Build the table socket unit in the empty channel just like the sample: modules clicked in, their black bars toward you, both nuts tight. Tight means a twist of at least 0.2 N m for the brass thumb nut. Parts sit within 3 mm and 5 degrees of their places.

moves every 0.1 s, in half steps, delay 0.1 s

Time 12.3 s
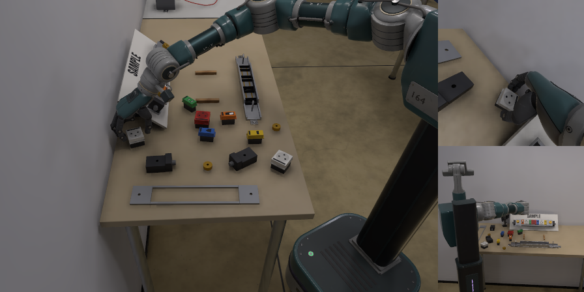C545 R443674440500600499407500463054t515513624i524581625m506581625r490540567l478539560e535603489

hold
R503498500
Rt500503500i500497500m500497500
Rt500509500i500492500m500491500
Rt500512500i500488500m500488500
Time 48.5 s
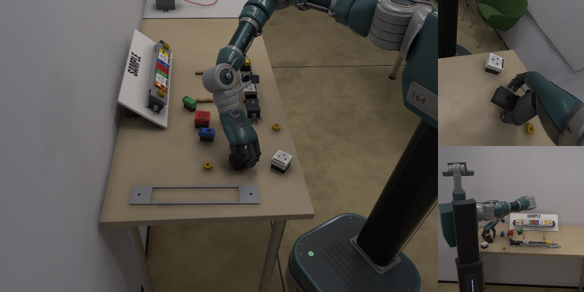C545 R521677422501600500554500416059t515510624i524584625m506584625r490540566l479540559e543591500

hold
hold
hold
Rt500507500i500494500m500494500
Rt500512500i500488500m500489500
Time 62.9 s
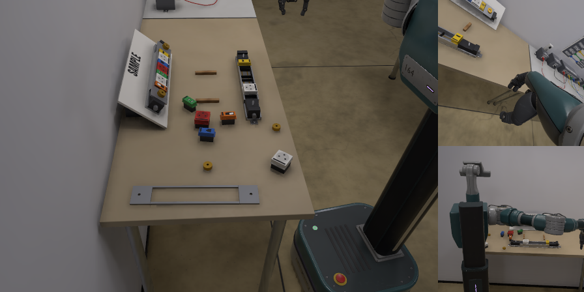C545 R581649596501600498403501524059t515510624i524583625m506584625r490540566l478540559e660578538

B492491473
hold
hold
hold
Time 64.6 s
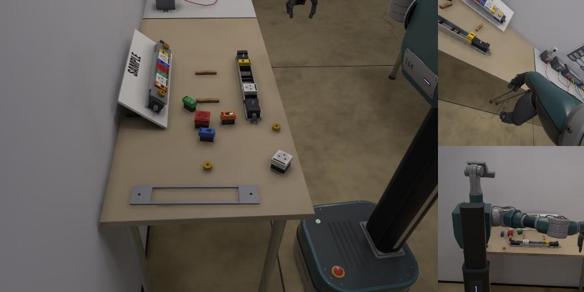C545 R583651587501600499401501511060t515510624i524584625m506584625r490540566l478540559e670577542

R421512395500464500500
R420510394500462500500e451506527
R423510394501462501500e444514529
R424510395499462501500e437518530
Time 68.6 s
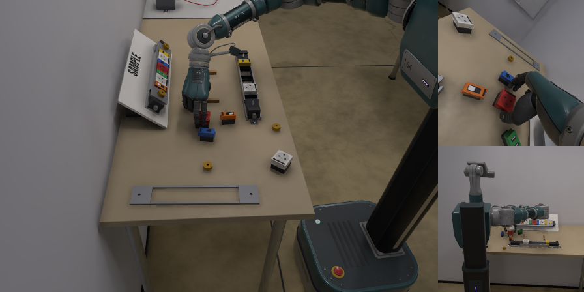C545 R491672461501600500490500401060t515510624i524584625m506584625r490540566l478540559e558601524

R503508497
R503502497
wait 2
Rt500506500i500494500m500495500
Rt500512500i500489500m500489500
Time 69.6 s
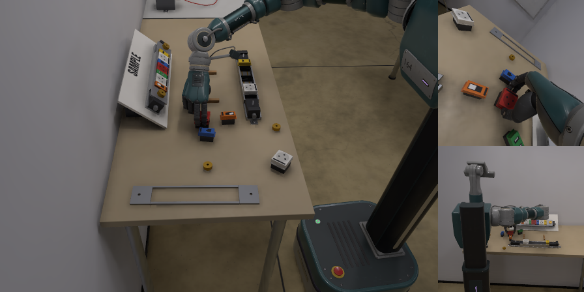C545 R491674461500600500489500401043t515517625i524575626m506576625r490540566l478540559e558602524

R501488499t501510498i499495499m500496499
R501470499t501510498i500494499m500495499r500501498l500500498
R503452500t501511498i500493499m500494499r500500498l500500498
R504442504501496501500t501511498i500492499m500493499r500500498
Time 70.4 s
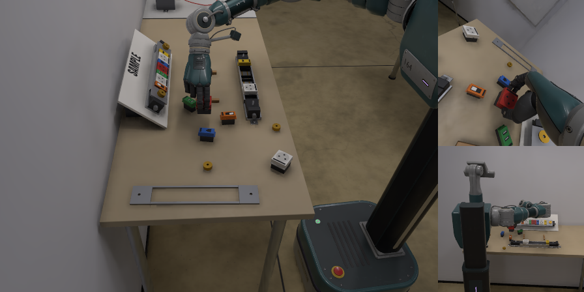C545 R493661465500600500500500400040t515520624i524575625m506575625r490541561l479540556e560596527

R557494573500428500500
R562498579501424499500t501520496i499489498m500491498
R563500580501422499500t502521495m499490497r499500499l500500499
R559500582501420499500t502522495i499488498e510490510
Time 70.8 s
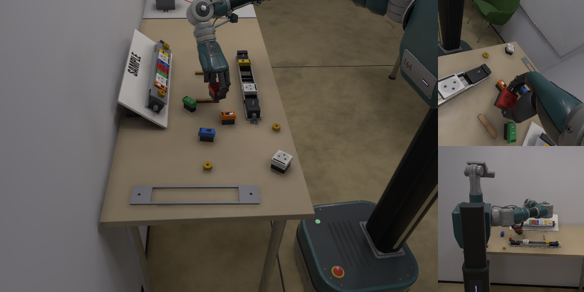C545 R505659480499600500548500413040t515520624i524574626m507575625r490542560l479541555e563596531

R561500580500420497500t502524494m499489497r500500499e512486513
R561498580501420499500
R561500578501424499500t502526493i498487497m500488496r500501499
R559502573503428497500
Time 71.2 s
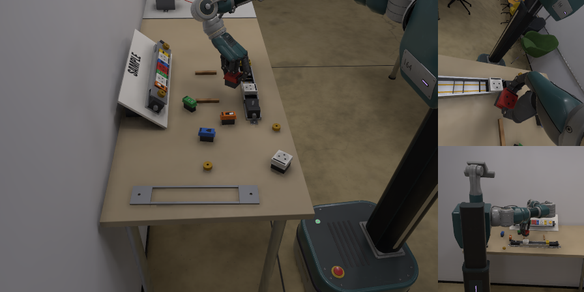C545 R517659497499600499589500454040t515520624i524574626m506575625r490541559l478540554e567593535

R550508563503438497500t503528492i498485497m500487496r500501499l500501499
R537514550501452499500
R526522533501468499500t503530491i499485496m500486495r500500499
R515524516501484499500
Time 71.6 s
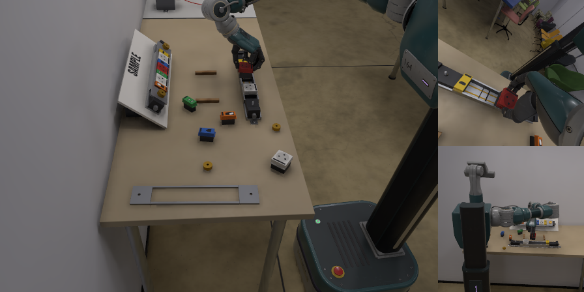C545 R527660512500600499600500498039t515520624i523574626m506575625r490542558l478541553e573592540

R508518503501494501500t503532490i499483496m500484495r500500499l501500499
R504510499
Rt504534489i498483496r500501499
Rt504535488i497482496m499483494l500500499
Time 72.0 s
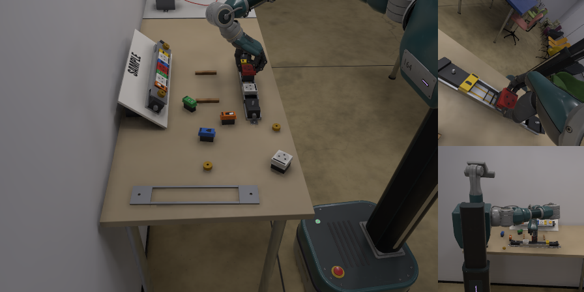C545 R529664514500600500600500506039t515520624i525574625m507575625r490542557l479541552e574593541

hold
Rt504533489r499500499
hold
Rt503532490i499483496m499484495
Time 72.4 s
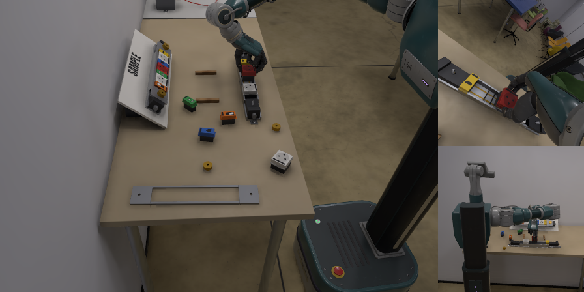C545 R529665514500600500600500506039t515521624i524574625m506575625r490543557l478541551e574593541

Rt503531490
hold
Rt503530491i498484496m500485495
R501500499500500497500
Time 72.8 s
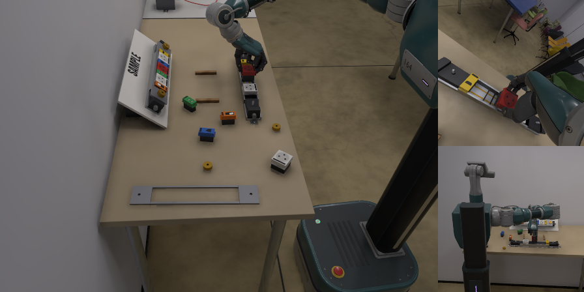C545 R529664514500600500600500505039t515520624i524574625m506575625r489543556l478541551e574593541

R500502500499500496500
R500506500t503529491
R501508499
R501510499
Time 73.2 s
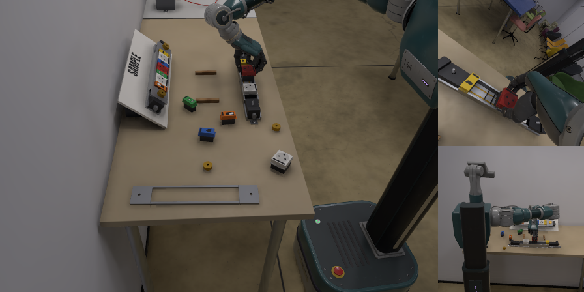C545 R529665514502600499600498505039t515520624i524574625m506575625r489543556l478541551e573594540

R501510499
R501510499
R501510499
R501514499t503530491m499484495
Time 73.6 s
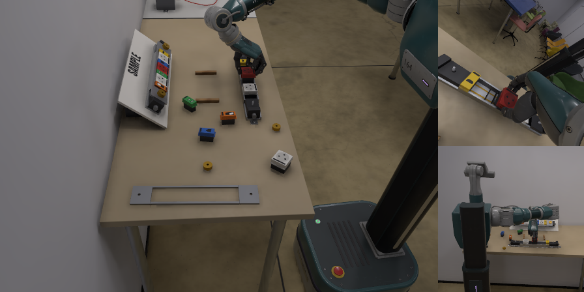C545 R529667514502600499600498505039t515521624i524575625m506575625r489543556l478541551e573595540

R501510499
R503506497500500500500
R501504499
hold
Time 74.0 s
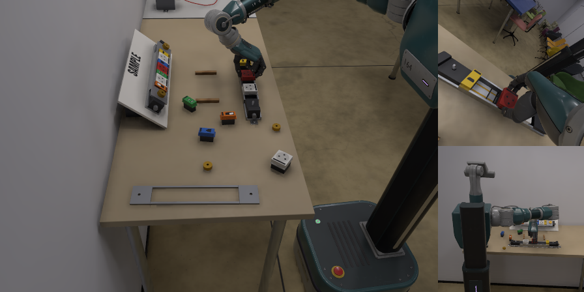C545 R529670514502600499600498506039t515521624i524574625m506575625r489543556l478541551e572596539

R501500501
R503500503
R501502501
R503502497
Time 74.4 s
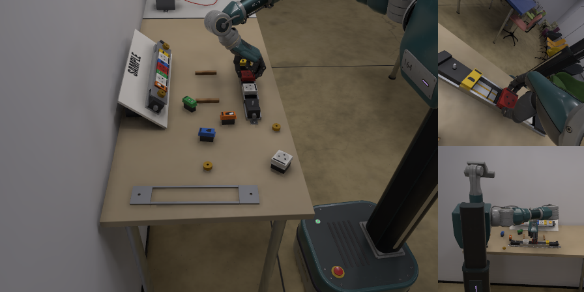C545 R529671514502600499600498506039t515521624i524574625m506575625r489543556l478541551e572596539

R501504496
R501508496
R501510499
R501512499
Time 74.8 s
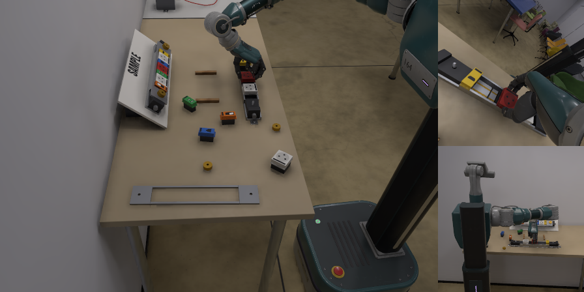C545 R529672514502600499600498505039t515521624i524575625m506575625r489543556l478541551e572596539

R501512499
R501514499t503531490i499483496
R500514500t503532490
Rm500483495
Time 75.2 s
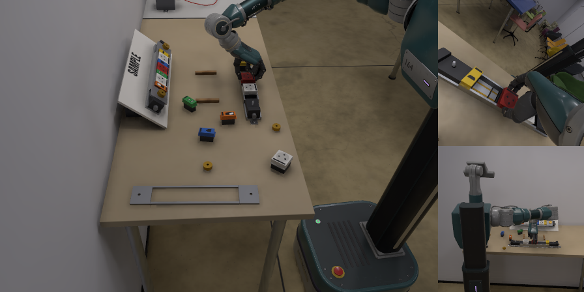C545 R529673514502600499600498505039t515521624i524574625m506575625r489543556l478541551e572597538

Rt503533489i498482496
Rm500483495
Rt502523494i499488498m500489497
Rt500505499i500497499m500497499
R500510500t500499500i500501500m500501500
Rt500498500i500501500
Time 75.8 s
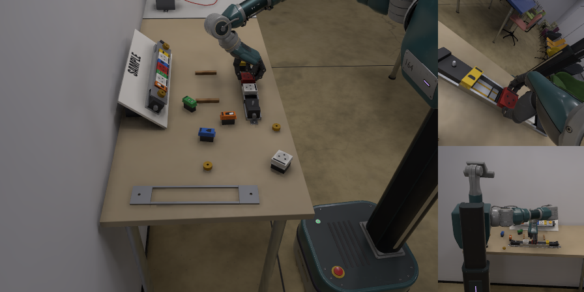C545 R529673514502600499600498505041t515520624i524576625m506576624r489543556l478541551e571597538

R503508500t500498500i500501500m500502500
R503506500t500497500i500502500m500502501
R501500499t500491500i500506500m500507501r500499502l500499501
R503486497t501488500i500510500m500511501r500498504l501497503
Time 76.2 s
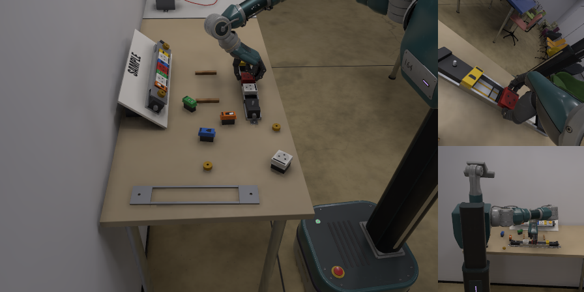C545 R529673514502600499600498505046t515517624i524578625m506579625r489543556l478541551e571597538

R506472489500498500500t500491500i500510500m500510500r500499503l501498505
R509460472500494500500t500497500i500503500m500502500r500499507l501499503
R512460449501488501500i500498500m500497500l500500502
R517470420501478501500t500502500l500500502e479490484
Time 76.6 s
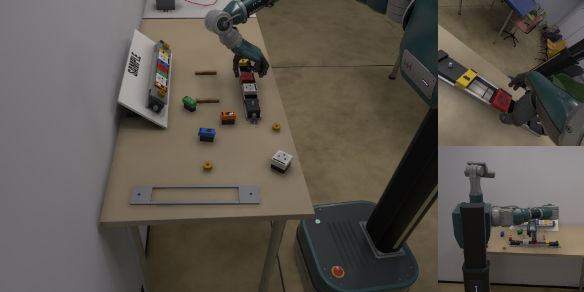C545 R530667511502600499600498508065t515508624i524587625m506588625r490541563l479539556e572595539

R522484396500472500500i500498500r500500502e462494470
R524492377500468500500l501500502
R527496369500466500500l501500502e443498444
R530498366500464500500e435496427
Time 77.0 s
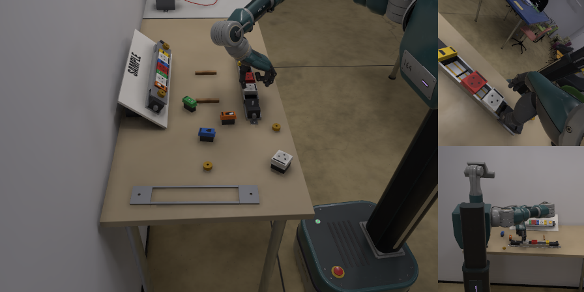C545 R534664487501600500595499530061t515509624i524585625m506585625r490540566l479539558e565594533

R530502366499464501500e432484415
R527502366497464500500e433488401
R524496363497466500500l500500501e437490388
R527496363500466500500e443486374
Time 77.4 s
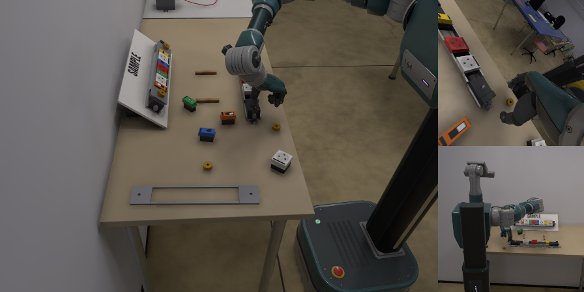C545 R539664459501600500584499555061t515509624i524585625m506585625r490540566l479539559e550592514

R527496366500464500500e454486372
R527496372499466501500e469498375
R525500385497470500500e480488378
R522506407497474500500e489488394
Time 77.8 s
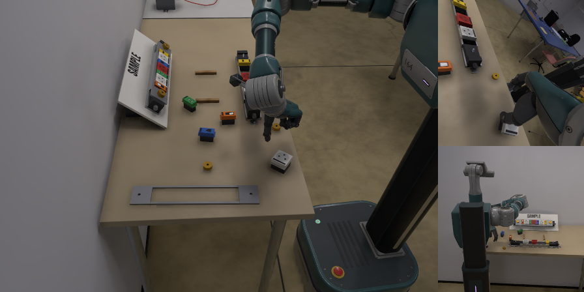C545 R544664430501600501567499574061t515509624i524585625m506585625r490540566l478539560e540590487

R516510430499482501500
R511514459499490501500
R507516482500494500500
R503510494
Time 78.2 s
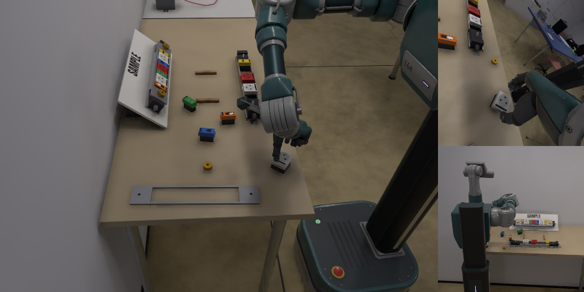C545 R547666417500600500558500581061t515509624i524585625m506585625r490540566l478539560e538589469

hold
hold
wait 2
R504518501
R506534503499500501500
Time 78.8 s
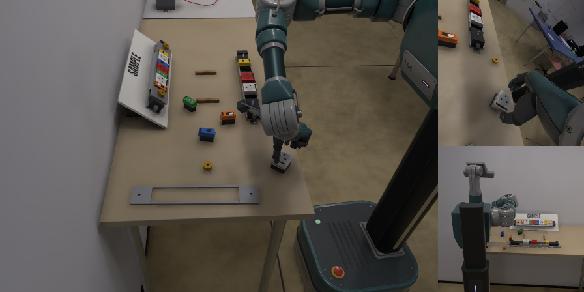C545 R547667417501600500557499582061t515509624i524585625m506585625r490540566l478539560e538590468

R504536501
R503528500
R501516499
hold
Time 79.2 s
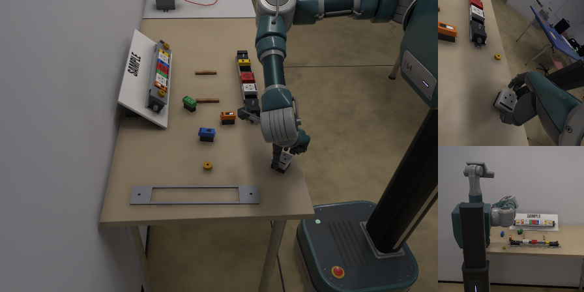C545 R548674418500600500557500582061t515509624i524585625m506585625r490540566l478539560e539594468

hold
hold
Rt500507500i500494500m500494500
Rt500512500i500488500m500489500
Rt500512500i500488500m500488500
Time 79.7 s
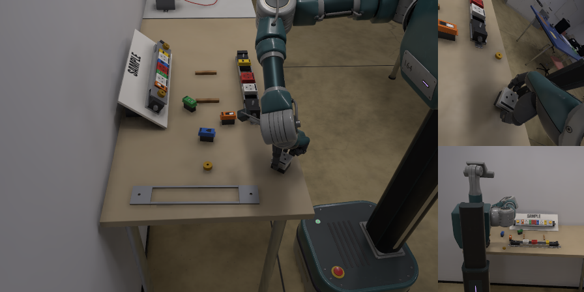C545 R547675418500600499557500582053t515513624i524581625m506582625r490540566l478539560e539594468

Rt500500501i500500501m500499500
Rt500505499i500499499m500499499r500500499l501501499
Ri499499499m500500499r500500498l501501498
R503492500t501508499i500496499m500496499
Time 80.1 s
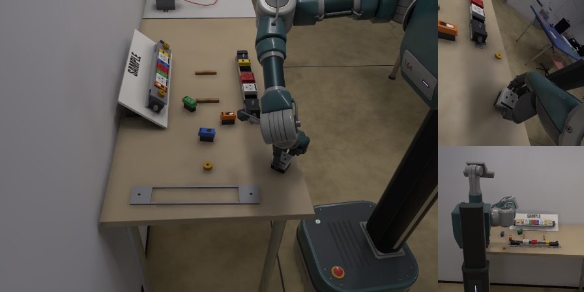C545 R547674418500600500557500582043t515518624i524576625m506576625r490540566l479539559e539594468

R503472500r500500498
R500454503i500496500l500500499
R501444507500498500500t500508499i499495500m500495499r500500498l500500499
R500446520500490500500t500509499i499494500l500500499
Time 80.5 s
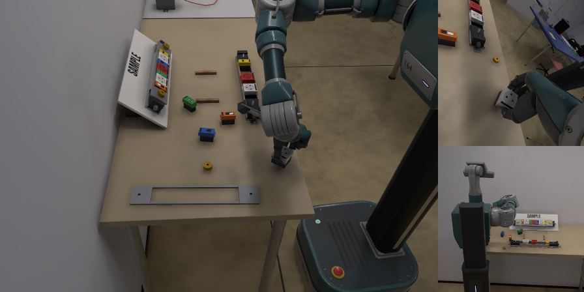C545 R547668418500600499557500582042t515519624i524576625m506576625r490540563l479540557e538591469

R495456538500476500500t500511498m500494499l500500499
R487470565500460500500t501513498i500493499m500494499r500501499e503440541
R483484592501446501500t501514498m500493499r500501499l500500499e507434557
R481492613503436500500t501515497i499492498m500492498e513454582
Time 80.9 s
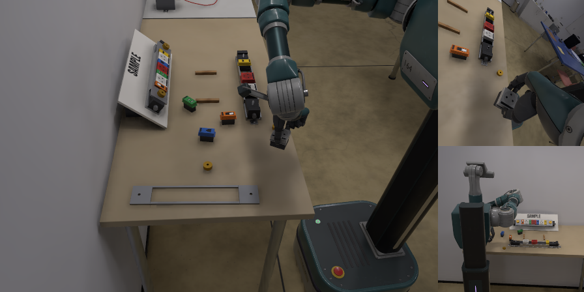C545 R545660429500600499538501593041t515519624i524575626m506575625r490541562l478540556e538582476

R479496625501430499500t501517497i499491498r500500499e522466604
R476496631501426499500t501518497m500491498l501501499e534466617
R478496633501424501500t502519496i499490499r500500499e552476638
R476496631501424501500t502520495i499490498m500490497e573486651
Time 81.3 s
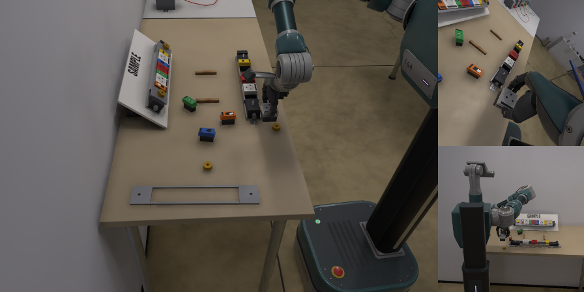C545 R540659457501600499485501599040t515519624i524574625m506575625r490541561l479540555e543572498

R476498631501424501500t502521495i499489498r500500499l500500499e600490656
R478498624501428501500t502522495m499489497
R485498611501434501500t502524494i499488498r500501499
R487500602501438501500
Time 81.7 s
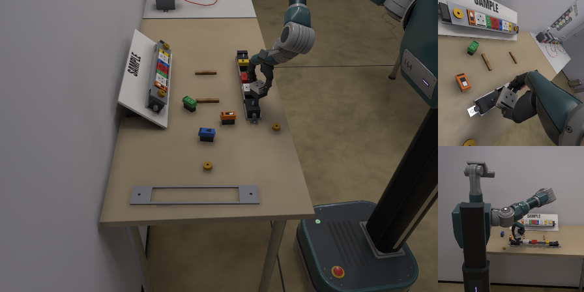C545 R535658484501600499436501577040t515520624i524574625m506575625r490541560l478540554e564570531

R488502595501442501500t502526493i499487497m500488496r500501499l500500499
R487502590501448501500
R486500589501448501500t503528492i498486497m500486496r500500499e673610550
R484502596501444501500e659586524
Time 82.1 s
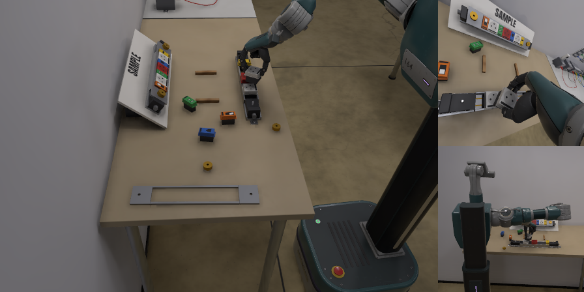C545 R532659504502600500410502544039t515520624i524574625m507575625r490542559l478540553e601583554

R487502610501442501500t503530491i498485496m499485495r500500499l501501499e629544507
R487502602500448503500e585504502
R488504583501456504500t503532490i498484496m499484495r500500499e547490500
R492508552501470504500e521494499
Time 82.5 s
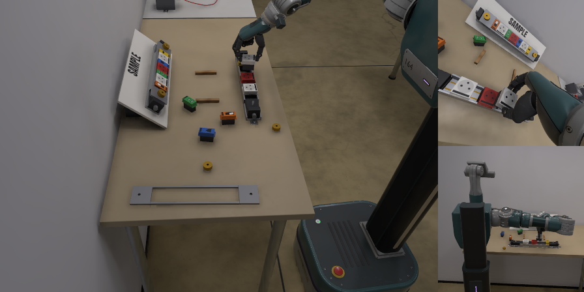C545 R529660525501600500400501506039t515520624i524574625m506575625r490542558l479541552e626594556

R497514528501484501500t504534489i499483496m500483495r500501499l500500499e511502500
R501512510e503504500
Rt504535488i499482496m500482494r500501499
hold
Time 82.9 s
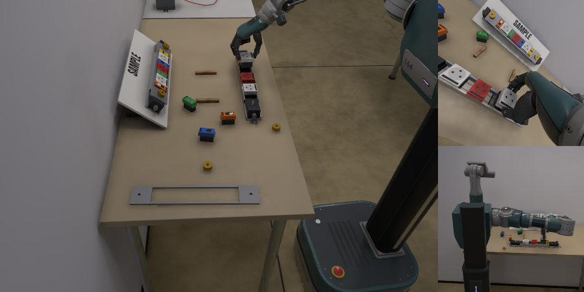C545 R528662531500600501400500495039t515520624i524574625m507575625r490543557l478541552e629594556

Rt503533489i498483496m499483494r499500499
Rt503532490
Rt503531490i498484496m499484494
Rt503530491m499485495
Ri498485497
Rt503529491
hold
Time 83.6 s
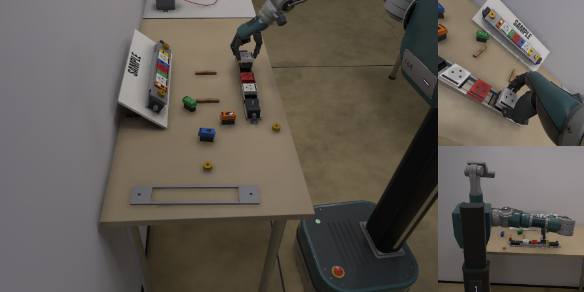C545 R528662531500600501400500495039t515520624i524574625m506575625r489543556l478541551e629594556

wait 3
R500500497
hold
hold
R503498497
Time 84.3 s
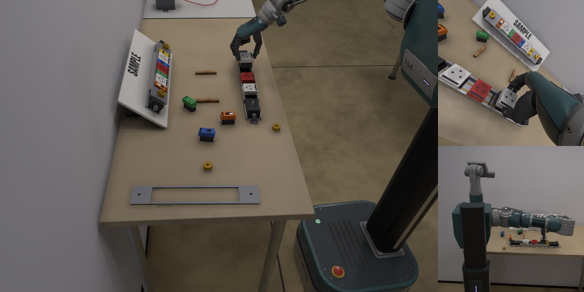C545 R528662531500600501400500495039t515520624i524574625m506575625r489543556l478541551e629594556

hold
R501500499500500503500
R501502499501498504500
R501504499501498504500e504490501
R501508499
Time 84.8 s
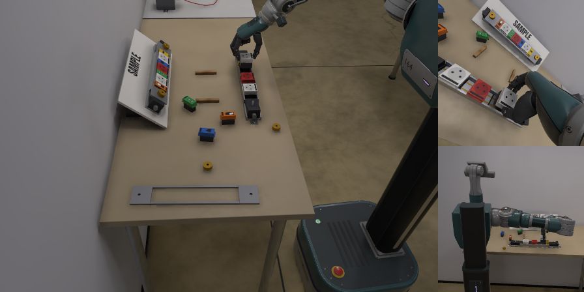C545 R528663531499600501400499494039t515520624i524574625m506575625r489543556l478541551e629594556

R503510497
R503510497
R501510499
R501510499e493490501
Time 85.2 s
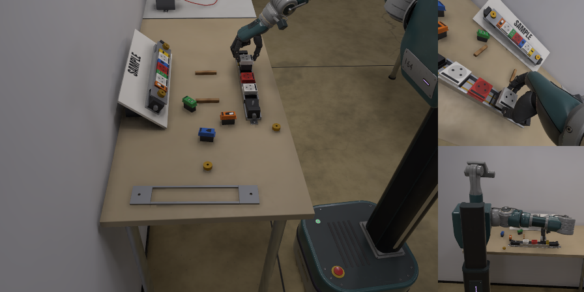C545 R528665531498600501400498494039t515520624i524574625m506575625r489543556l478541551e629592556

R501510499
R501510496
R501510496
R501510499
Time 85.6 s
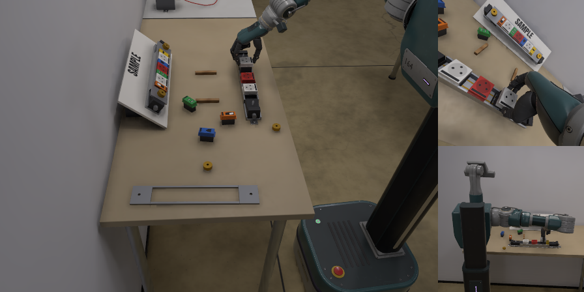C545 R528667531498600501400498494039t515520624i524574625m506575625r489543556l478541551e627591556

R501510499
R501508496
R500506497
R500506500
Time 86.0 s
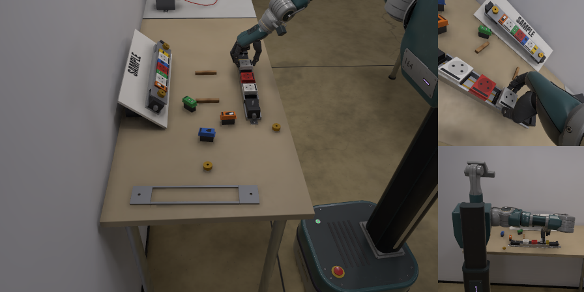C545 R528670530498600501400498494039t515520624i524574625m506575625r489543556l478541551e626591557

R501504501
R501502501
hold
R500500500
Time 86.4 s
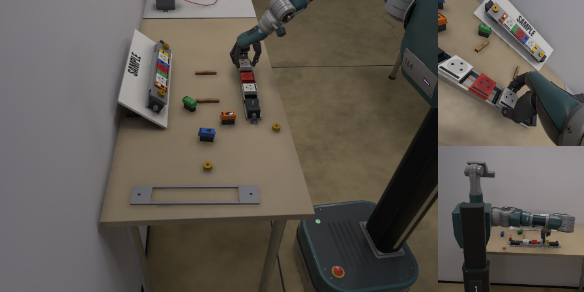C545 R528671531498600501400498494039t516520624i524574625m506574625r489543556l478541551e626591557

R501502499
R501504496
R501508496
R501510496
R501510499
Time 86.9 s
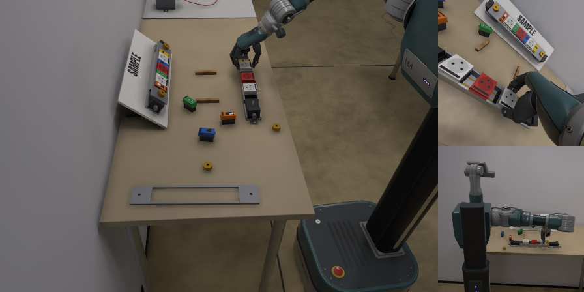C545 R528672531498600501400498494039t516520624i524574625m506574625r489543556l478541551e625591557

R501510499e493494501
R503514500e490490501
R503514500t502531491m500486496
Rt502533490i499485497
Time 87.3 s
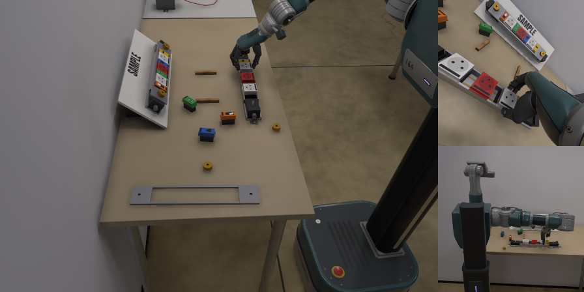C545 R528673531497600501400497494039t515520624i524574625m506574625r489543556l478541551e624590557

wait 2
Rt501521495i499490498m500491498
Rt500504500i500498500m500498500
R501512499t500499500i500501500m500501500
R501510499t500499500i500502500m500502500
Rt500499500i500503500m500503500
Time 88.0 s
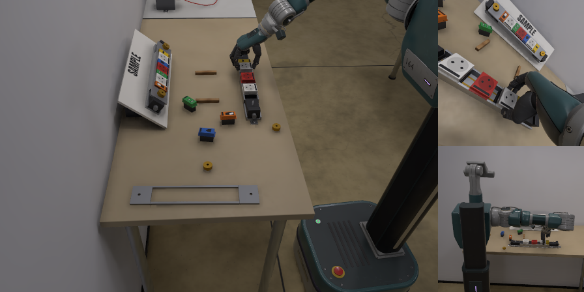C545 R528673531497600501400497494042t515518624i524574625m506574625r489543556l478541551e624589557

R501504499t500498500i500503500m500503500
R501492499t500492500i500508500m500507500r500499502l500499502
R499478496500502500500t500489500i500509500m500508500r501497504l501497503
R488462481499508501500t500492500i500506500m500505500r500498506l501498505
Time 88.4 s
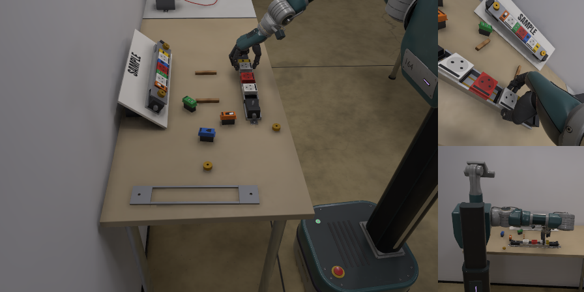C545 R528673531498600501400498494049t515515624i524579625m506579625r489543557l478541552e624589557

R472458466500514500500t500498500r500500504
R453468442500524500500t500501500r500500502
R434480422500534500500t500502500r500500502l500500502
R417490408501540499500r500500502
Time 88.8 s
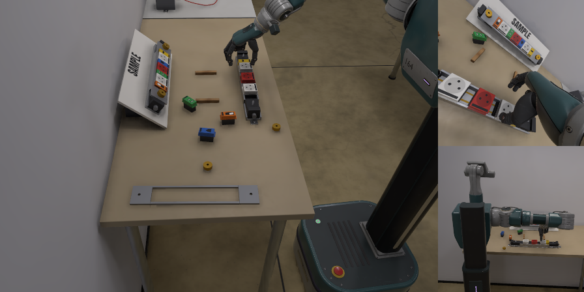C545 R522665524498600501400498505061t515508624i524585625m506584625r490541562l479539557e618589556

R407496401501544499500r500500502l500500502
R404500398499546499500r500500502
R407502401499546501500l500500501e345490416
R413502406499546501500e361492401
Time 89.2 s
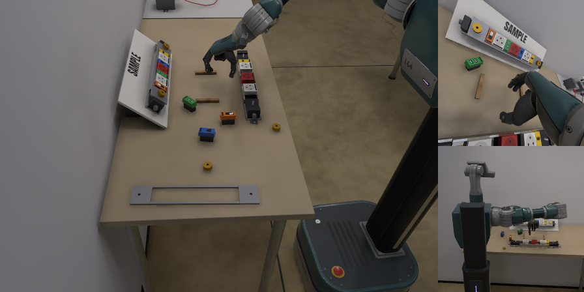C545 R502664504500600501407499536060t515509624i524585625m506584625r490541565l478539559e584586547

R418500412500542500500
R431504425500534500500
R447508440500526500500
R470514463500516500500
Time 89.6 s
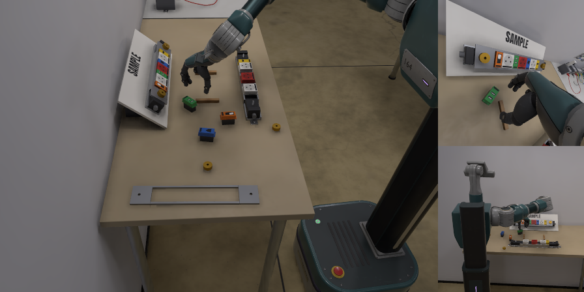C545 R484665486500600501422500563060t515509624i524585625m506584625r490541566l478539559e558586526

R488514481500508503500
R497510494
R500502497500500500500
hold
